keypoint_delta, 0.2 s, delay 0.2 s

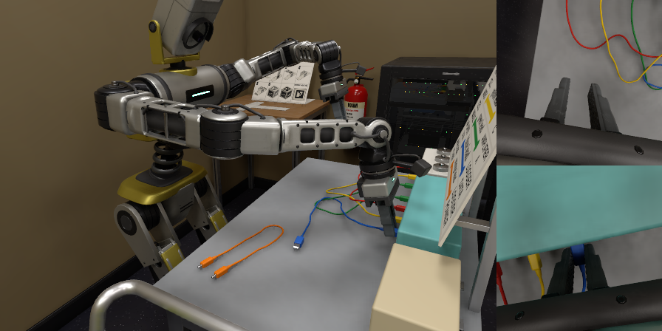R 288 393 621, 25 96 -15, -51 0 -86, 15. L 279 263 1024, 25 96 -14, -51 1 -86, 25. Base. Camera 1292, -1 37 93, 100 3 0

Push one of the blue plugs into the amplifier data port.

R504502498496498486511498512 L501501500500499499500499499 B500500500
